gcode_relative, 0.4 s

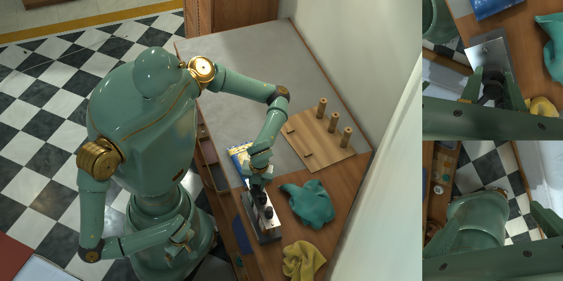R 301 -170 763, 0 0 -100, 0 -100 0, 110. L 404 149 945, 1 0 -100, 90 44 1, 30. Base. Camera 873 -654 2423, -39 46 -79, 77 63 -2

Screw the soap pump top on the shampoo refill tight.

T2 G91 G1 X0.2 Y0.4 Z-0.6 A0.0 B0.3 C-35.6 S0.3
